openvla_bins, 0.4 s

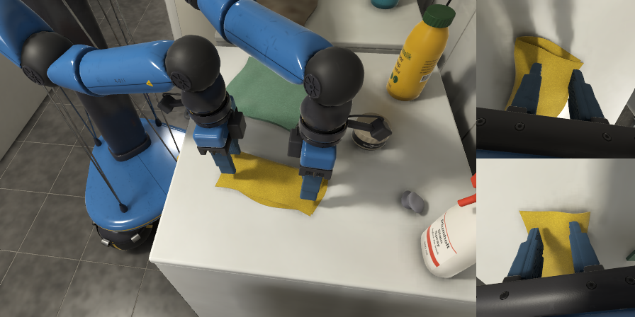R -16 0 626, 21 59 78, 20 -81 55, 35. L 129 45 587, 2 68 73, -21 72 -66, 36. Camera 554, -5 -57 -82

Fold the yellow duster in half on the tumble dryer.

120 122 116 126 133 124 169 128 117 119 128 128 128 171
